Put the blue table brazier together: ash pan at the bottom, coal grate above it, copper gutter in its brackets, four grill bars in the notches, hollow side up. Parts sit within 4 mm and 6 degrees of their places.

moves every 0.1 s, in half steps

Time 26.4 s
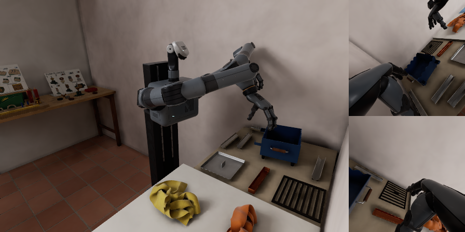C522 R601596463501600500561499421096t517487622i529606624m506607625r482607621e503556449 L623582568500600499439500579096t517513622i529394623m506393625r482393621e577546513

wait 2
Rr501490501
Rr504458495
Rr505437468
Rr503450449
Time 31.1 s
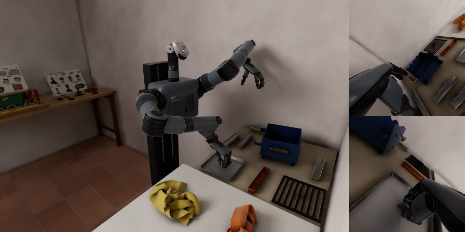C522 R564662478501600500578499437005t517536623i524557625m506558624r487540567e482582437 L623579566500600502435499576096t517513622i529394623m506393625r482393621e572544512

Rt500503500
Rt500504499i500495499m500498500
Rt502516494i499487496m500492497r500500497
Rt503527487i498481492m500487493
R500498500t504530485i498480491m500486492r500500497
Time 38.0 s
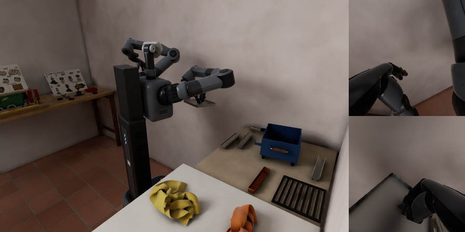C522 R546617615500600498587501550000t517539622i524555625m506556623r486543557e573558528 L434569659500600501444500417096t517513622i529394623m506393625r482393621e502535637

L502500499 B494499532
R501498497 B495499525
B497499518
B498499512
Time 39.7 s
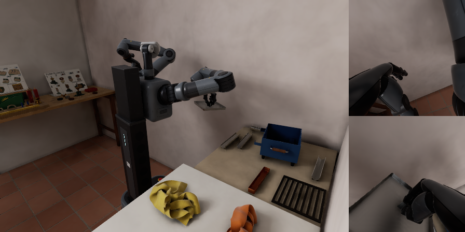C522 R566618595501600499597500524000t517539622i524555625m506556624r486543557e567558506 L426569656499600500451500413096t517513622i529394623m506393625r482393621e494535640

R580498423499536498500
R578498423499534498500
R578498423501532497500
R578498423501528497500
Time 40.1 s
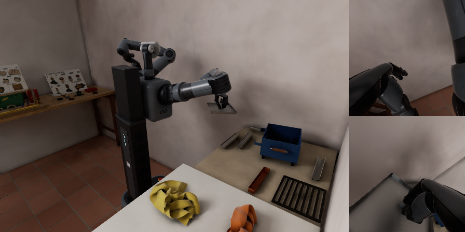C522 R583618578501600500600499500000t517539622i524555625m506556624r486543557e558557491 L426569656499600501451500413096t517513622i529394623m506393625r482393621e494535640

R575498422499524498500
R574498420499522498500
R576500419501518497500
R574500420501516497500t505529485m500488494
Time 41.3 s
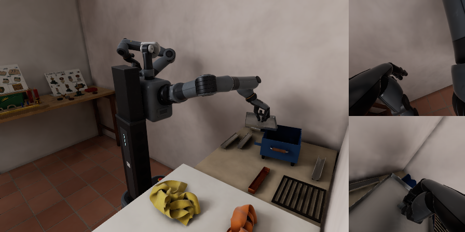C522 R631621525504600500593496464000t517539622i524555625m506556624r486543557e539555476 L426569656499600501451500413096t517513622i529394623m506393625r482393621e494535640

R574508420499518498500
R573510423499520498500
R570510426500520496500
R561508436499516496500
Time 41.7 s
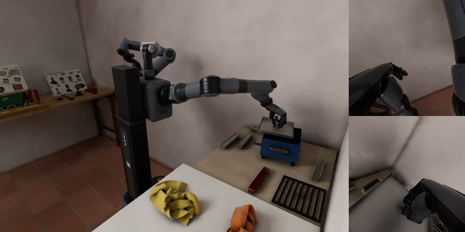C522 R645623510505600500588496452000t517539622i524555625m506556624r486543557e544556479 L426569656499600501451500413096t517513622i529394623m506393625r482393621e494535640

R546506452499512498500
R523502476499508498500
hold
hold
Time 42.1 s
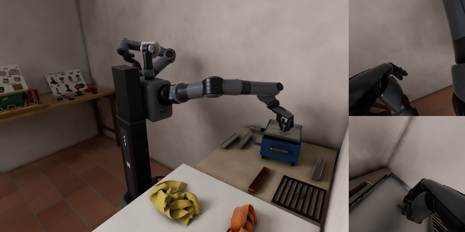C522 R651625503505600499585495447000t517539622i524555625m506556624r486543557e548558481 L426569656499600501451500413096t517513622i529394623m506393625r482393621e494535640

hold
hold
hold
hold
R499496503
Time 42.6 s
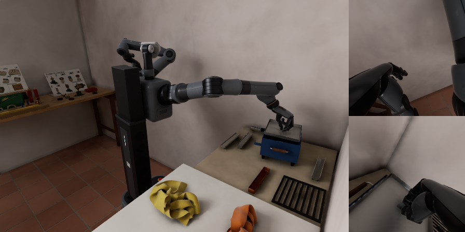C522 R651625503506600499585494447000t517539622i524555625m506556624r486543557e548558481 L426569656499600501451500413096t517513622i529394623m506393625r482393621e494535640

hold
hold
hold
R501498502497498497500
R501500502493496494500
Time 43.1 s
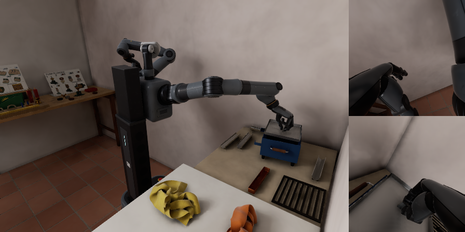C522 R652625503507600497585492448000t517539622i524555625m506556624r486543557e548558481 L426569656499600501451500413096t517513622i529394623m506393625r482393621e494535640

R498504501
R498508501
R499512498499500498500
R499520498
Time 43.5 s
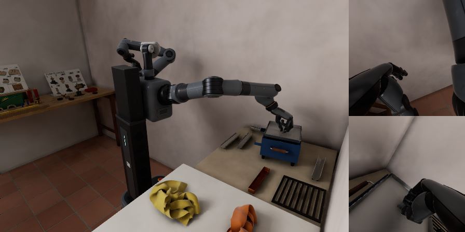C522 R652627503509599496585490449000t517539622i524555625m506556624r486543557e548558481 L426569656499600501451500413096t517513622i529394623m506393625r482393621e494535640

R498536501
R498550501
R498558501
R500562500
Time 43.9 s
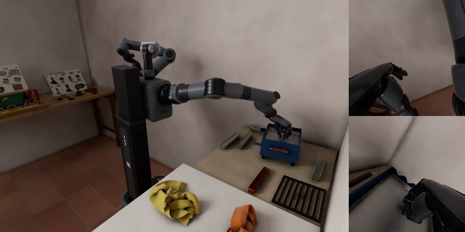C522 R652639503509599496585490449000t517539622i524555625m506556624r486543557e550560482 L426569656499600501451500413096t517513622i529394623m506393625r482393621e494535640

R498560501
R497556499
R498542501
R500530500e513504512
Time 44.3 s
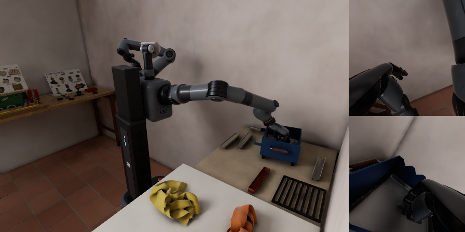C522 R652651503509600496585490449000t517539622i524555625m506556624r486543557e554564484 L426569656499600501451500413096t517513622i529394623m506393625r482393621e494535640

R498518501
R499506503
hold
hold
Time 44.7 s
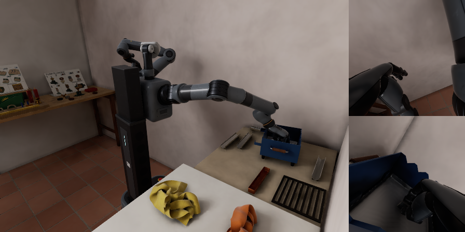C522 R651653503509599496585490449000t517539622i524555625m506556624r486543557e555564486 L426569656499600501451500413096t517513622i529394623m506393625r482393621e494535640

hold
R500500500t502515494i499488495m500494497
Rt500499500i500499500m500499500
Ri500501500m500501500
R498498501t500499500i500502500m500502500
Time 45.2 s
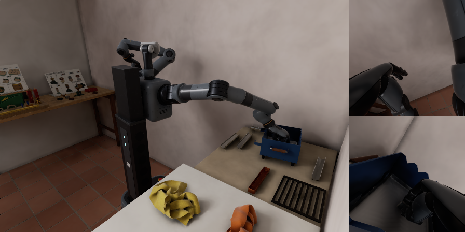C522 R652653503509599496585490449003t517537623i524556625m506557624r486543557e555564486 L426569656499600501451500413096t517513622i529394623m506393625r482393621e494535640

R498494501t500499500i500502500m500502500
R500488500t500498500i500502500m500503500
R500476500t500491500i501509499m500508500r500499504
R498460501m500507500r500499505
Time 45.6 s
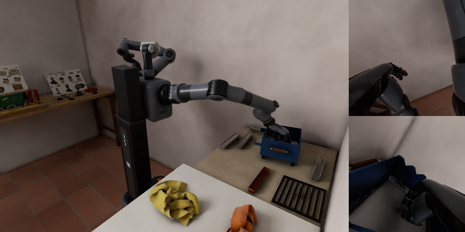C522 R651649503509599496585490449015t517532623i525563625m506563624r487542559e554563485 L426569656499600501451500413096t517513622i529394623m506393625r482393621e494535640

R498438501r500499505
R500420500i500502500r500499505
R500410500r500499504
R501408502r500499504
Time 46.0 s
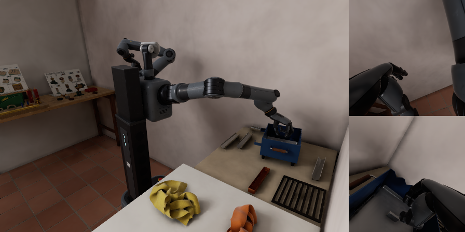C522 R651635503509599496585490449022t517528623i525567625m506566624r487541564e550559482 L426569656499600501451500413096t517513622i529394623m506393625r482393621e494535640

R506412498502504506500t500500501
R512416498504508509500
R516422496504510511500
R516430496504510511500
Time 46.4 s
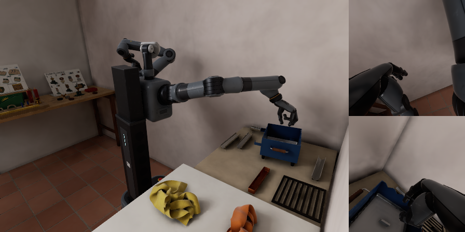C522 R654615503503600498582496444022t517528624i525566625m506566624r487540567e549558482 L426569656499600501451500413096t517513622i529394623m506393625r482393621e494535640

R509458496503506507500
R504486499
hold
hold
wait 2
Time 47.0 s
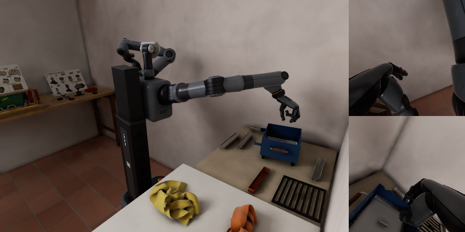C522 R655611502501600499582499442022t517528624i525566625m506566624r487540567e551558484 L426569656499600501451500413096t517513622i529394623m506393625r482393621e494535640

hold
R502500499
hold
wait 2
R499494498 L500496500
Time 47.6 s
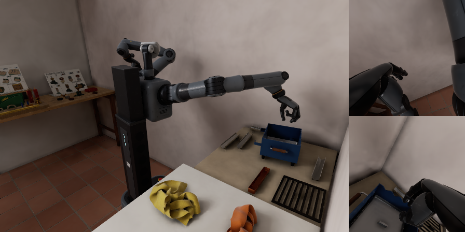C522 R655611502501600499582499442022t517528624i525566625m506566624r487540567e551558484 L426569656499600501451500413096t517513622i529394623m506393625r482393621e494535640

R499482498e500482500 L500484500e500484500
R500466500e500464500 L500468500e500466500
R498454501e500456500 L498454501e500454500
R498446501e500456500 L498446501e497454499
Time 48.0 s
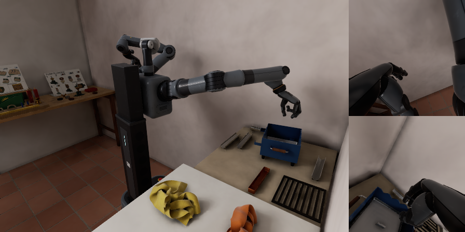C522 R655605502501600499582499442022t517528624i525566625m506566624r487540567e551552484 L426562656499600501451500413096t517513622i529394623m506393625r482393621e494529640

R500452500e500458500 L500452500e499456498
R500456500e501458502 L500456500e500458500
R500460500e500458500 L500458500e500458500
R500458500e500458500 L500460500e500458500
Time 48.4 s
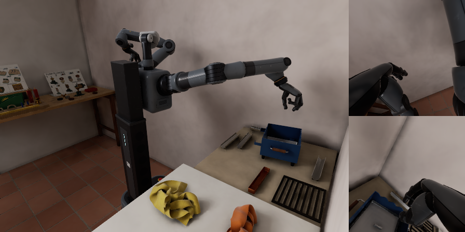C522 R655593502501600499582499442022t517528624i525566625m506566624r487540567e551543484 L426551656499600501451500413096t517513622i529394623m506393625r482393621e494520639

R500468500e500458500 L498470501e501460502
R500484500e500472500 L498484501e501474504
hold
hold
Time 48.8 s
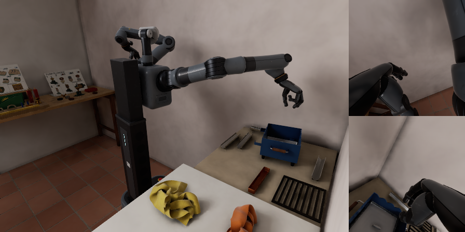C522 R655591502501600499582499442022t517528624i525566625m506566624r487540567e551537484 L426548656499600501451500413096t517513622i529394623m506393625r482393621e494514640

hold
hold
R463488516500496500500
R430480535500492500500
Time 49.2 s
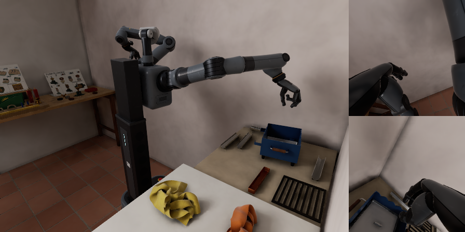C522 R652590504501600499582499443022t517528624i525566625m506566624r487540567e549537482 L426548656499600501451500413096t517513622i529394623m506393625r482393621e494515640

R410474545500488500500
R405474549501484502500
R403476550501484504500
R405478549501484502500
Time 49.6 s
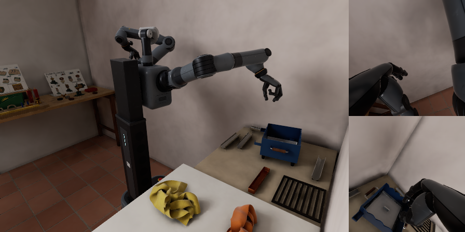C522 R630584515501600499588499453022t517528624i525566625m506566624r487540567e537533475 L426548656499600501451500413096t517513622i529394623m506393625r482393621e494515640

R405478549501486502500
R403476550501490504500e455502478
R403476550501492504500
R403476550501494502500 L500500500
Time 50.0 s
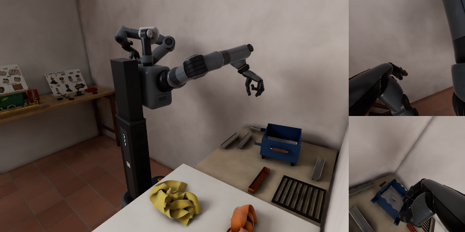C522 R610579526501600500592499460022t517528624i525566625m506566624r487540567e527533471 L426548656499600501451500413096t517513622i529394623m506393625r482393621e494515640

R408478546501494502500
R419478540501494504500
R450486526
hold
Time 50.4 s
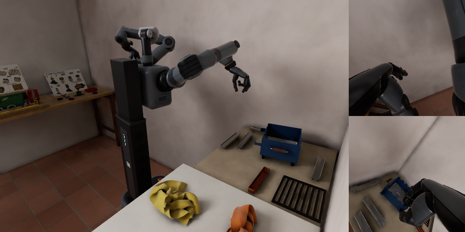C522 R596576533500600500593500462022t517528624i525566625m506566624r487540567e521533469 L425548656499600501451500413096t517513622i529394623m506393625r482393621e494515640

hold
hold
hold
hold
